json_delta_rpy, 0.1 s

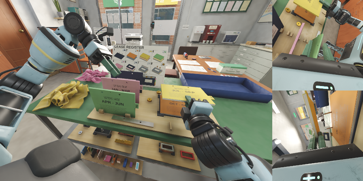R 605 14 115, 93 36 -10, -9 -3 -100, 8. L 479 298 223, 8 -68 -72, -85 -43 31, 36. Base. Head 32 35. Camera 227 47 377, 70 43 -57, 53 -85 0

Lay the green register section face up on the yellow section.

{"right": {"position": {"x": 0.3, "y": -0.5, "z": -4.2}, "rotation": {"roll": 0.2, "pitch": 0.1, "yaw": -0.3}, "grip": 0.00}, "left": {"position": {"x": -10.2, "y": 2.9, "z": -7.0}, "rotation": {"roll": 2.1, "pitch": -3.4, "yaw": -1.5}}}
